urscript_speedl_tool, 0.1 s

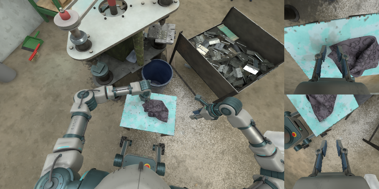R 304 689 135, -29 95 3, 65 18 74, 29. L 21 836 277, 3 100 -1, 94 -4 -33, 32. Base. Head 10 69. Camera 1350, 0 93 36, 100 0 0

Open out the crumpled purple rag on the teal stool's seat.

speedl(in_tool([0.000, 0.000, 0.000, 0.00, 0.00, 0.00]), a=5) # right
rq_move(177) # right
speedl(in_tool([0.000, 0.003, 0.013, 0.00, 0.00, 0.00]), a=5) # left
rq_move(171) # left
set_base([0.000, 0.000, 0.00])
set_head([0.00, 0.00])
